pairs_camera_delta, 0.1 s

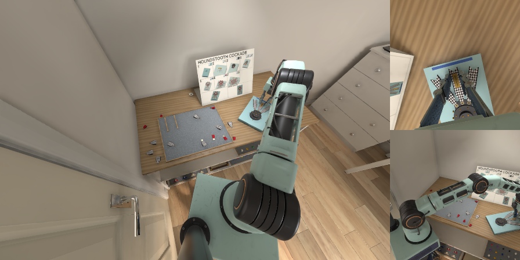R 485 -198 918, 7 43 90, 81 50 -30, 25. Base. Camera 730, 0 -52 -86

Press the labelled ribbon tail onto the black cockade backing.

position x=+0 y=+1 z=+1 rotation rx=+0.0 ry=+0.1 rz=+0.0 grip=-25 | base forward=+0 left=+0 turn_left=+0.0
